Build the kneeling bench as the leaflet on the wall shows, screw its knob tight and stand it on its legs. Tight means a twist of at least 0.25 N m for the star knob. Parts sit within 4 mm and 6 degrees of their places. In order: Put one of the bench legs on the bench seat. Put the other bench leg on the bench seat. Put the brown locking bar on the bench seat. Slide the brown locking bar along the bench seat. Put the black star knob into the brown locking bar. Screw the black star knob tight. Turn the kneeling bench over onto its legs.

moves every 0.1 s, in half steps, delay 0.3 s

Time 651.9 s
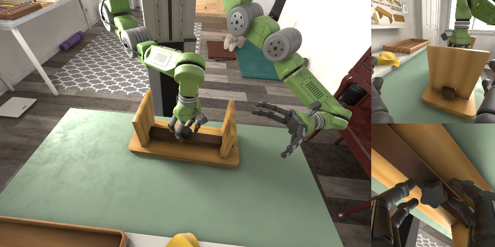C548 R504626351500600500423500436052t519466647i518534647m482534647r482466647e457571412 L568602336402500479479500598126t518591635i518409636m482409636r482591636e585563399

R496498501502392499500
R496498501502392499500
R498500501500392500500
R498500501500392500500e504524494 Le499498498
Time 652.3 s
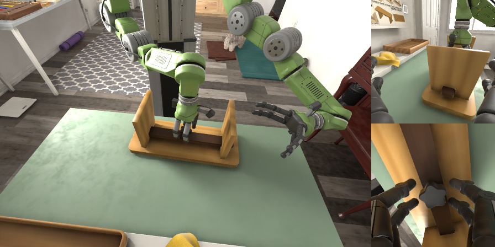C548 R504626351500600500472499404052t519466647i518534647m482534647r482466647e457575411 L568602336402500479479500598126t518591635i518409636m482409636r482591636e585563399

R499500503500390500500
R498498501500390500500
R499500503500392500500
R498498501500392500500
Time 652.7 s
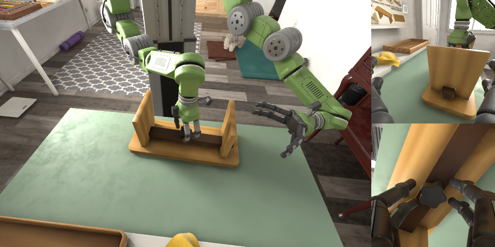C548 R504626351500600500549500413052t519466647i518534647m482534647r482466647e458578411 L568602336402500479479500598126t518591635i518409636m482409636r482591636e585562399

R496500501500392500500e505520491 Le499498498
R496498501500392500500
R499500503500392500500
R498500501501392502500e503502497
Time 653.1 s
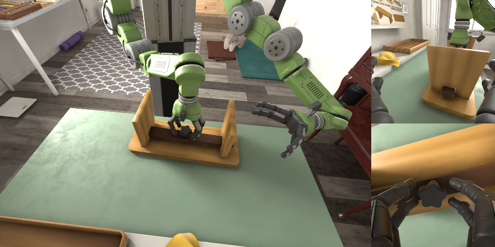C548 R504626351500600500597500476052t519466647i518534647m482534647r482466647e458582410 L568602336402500479479500598126t518591635i518409636m482409636r482591636e585562399

R498498501501392502500
R498498501500392500500e501500497
R499498503500392500500e500498500
R497500503500390500500
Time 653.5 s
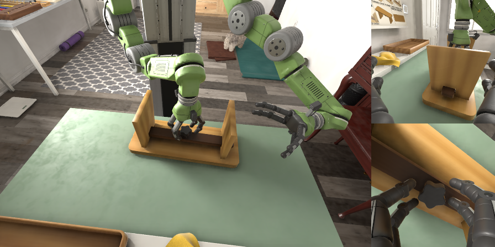C548 R504626351499600500585501553052t519466647i518534647m482534647r482466647e459585410 L568602336402500479479500598126t518591635i518409636m482409636r482591636e586562399

R498498501500390500500
R496498501500392500500
R498498501500392500500
R498500501500392500500
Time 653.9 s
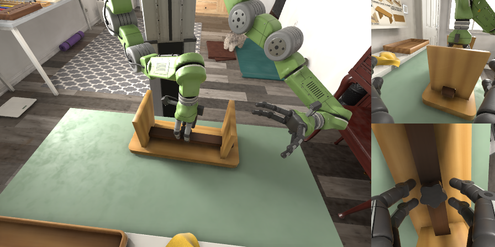C548 R504626351500600500521500598052t519466647i518534647m482534647r482466647e459585409 L568602336402500479479500598126t518591635i518409636m482409636r482591636e586562399

R499498503500392500500
R497498503500404500500
R496498501500424500500
R496500501500452500500
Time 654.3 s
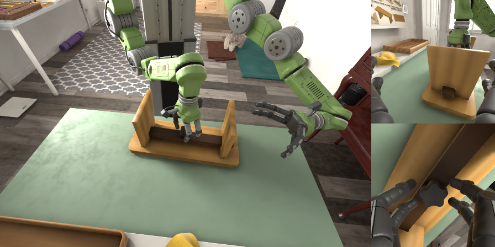C548 R504626350500600500452500588052t519466647i518534647m482534647r482466647e460588408 L568602336402500479479500598126t518591635i518409636m482409636r482591636e586562399

R498500501500480500500
R499498503
hold
hold
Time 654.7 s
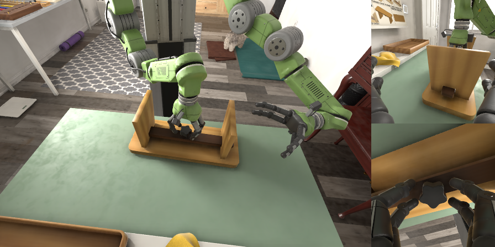C548 R504626351500600500408500539052t519466647i518534647m482534647r482466647e460590408 L568602336402500479479500598126t518591635i518409636m482409636r482591636e586562399

Rt500506500i500494500m500494500r500506500
Rt500512500i500488500m500488500r500511500
Rt500513500i500487500m500488500r500512500
Rt500513500i500487500m500487500r500513500
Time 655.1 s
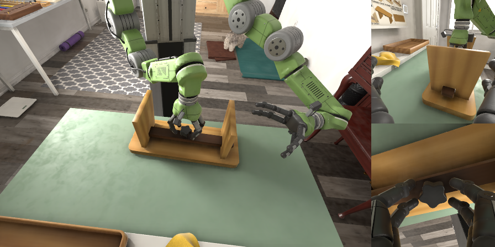C548 R504626351500600500407500538052t519466647i518534647m482534647r482466647e460590408 L568602336402500479479500598126t518591635i518409636m482409636r482591636e586562399

Rt500502499i500497499m500498499r500503499
Rt500505498i500492497m500494498r500505498
Rt500508496i500486495m500490496r500509496
Rt500510496i500486495m500489496r500510496
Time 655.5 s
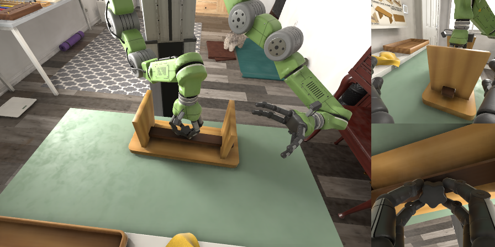C548 R504626351500600500407500538027t519479648i518523648m482521647r482480647e460590408 L568602336402500479479500598126t518591635i518409636m482409636r482591636e586562399

Ri500486495m500491497
hold
Rr500507498
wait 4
R498496501
hold
hold
R498496501499520498500
R498496501499544498500
R498496501500570500500t499510497i500485495m500491497r500508498
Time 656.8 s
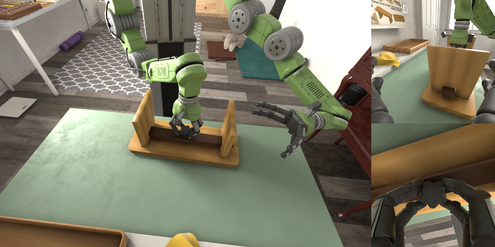C548 R504626351500600500407500538026t519479646i518521647m482518646r482482645e460590408 L568602336402500479479500598126t518591635i518409636m482409636r482591636e586562399

R498496501500590500500t499511496i500483493m500489496r500510497
R498496501500600500500t499510496i500485494m500491497r500508497
R498496501500600500500t500511496i500483494m500489497r500509497
R498496501498600501500t500513495i500481493m500488495r500511496
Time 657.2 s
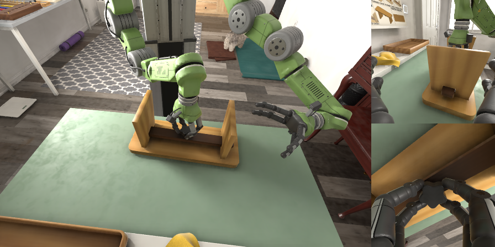C548 R504626351500600500429500570026t519479646i518521647m482518646r482482645e459589409 L568602336402500479479500598126t518591635i518409636m482409636r482591636e586562399

R498496501498602501500t500514495i500480492m500487495r500512496
R498496501500602500500
R498496501499600498500
R498496501499600498500
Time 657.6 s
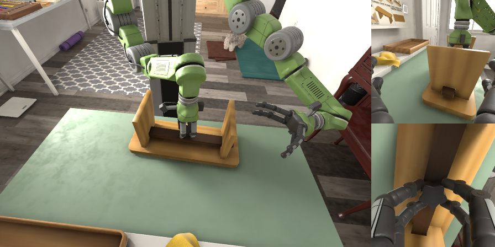C548 R504626351499600500495500600026t519479646i518521646m482518645r482483645e459585409 L568602336402500479479500598126t518591635i518409636m482409636r482591636e586562399

R498496501500602500500
R498496501500600500500
R499496503500600500500
R499496503500602500500
